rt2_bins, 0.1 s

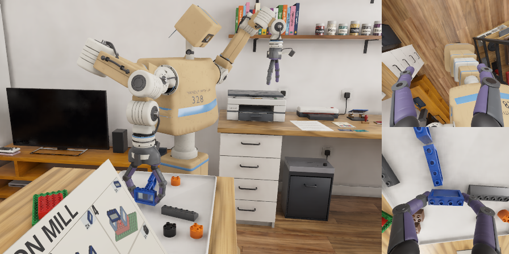R 231 -597 43, 0 0 -100, 99 15 0, 57, tips 0 -36 146, 0 37 146. L 343 222 306, 0 0 -100, 0 -100 0, 126, tips 0 75 146, 0 -74 147. Base. Camera 731 -1225 437, -48 84 -24, 87 50 1

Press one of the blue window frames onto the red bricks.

0 128 128 136 128 128 128 170 128 128 128 128 128 128 128 128 128 128 128 128 0 128 128 128 128 128 128 128 128 128
